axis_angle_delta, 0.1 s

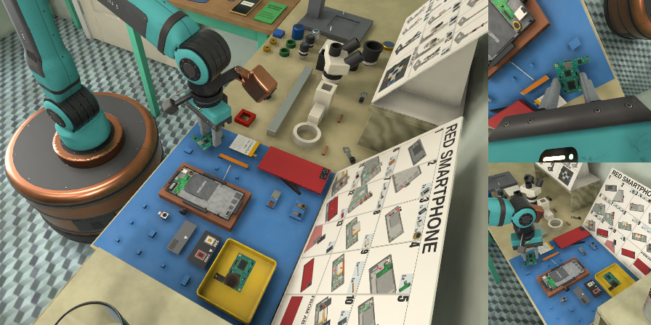R 666 0 38, 0 0 -100, -96 30 0, 38. Camera 1005 -427 639, -30 53 -80, 86 52 2

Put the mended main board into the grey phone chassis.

position: 0.2 -0.2 0.4; rotation: -0.01 0.10 1.00 0.2; gripper: 3.3
